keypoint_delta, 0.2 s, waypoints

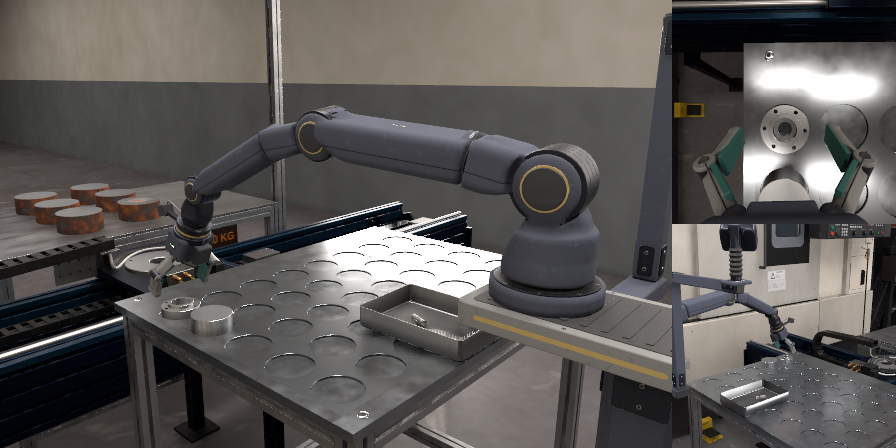R -310 403 1084, -33 90 29, 66 0 75, 96. Camera 456, 0 25 97, 100 1 0

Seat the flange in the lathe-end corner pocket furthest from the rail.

R500508500500500500500500500
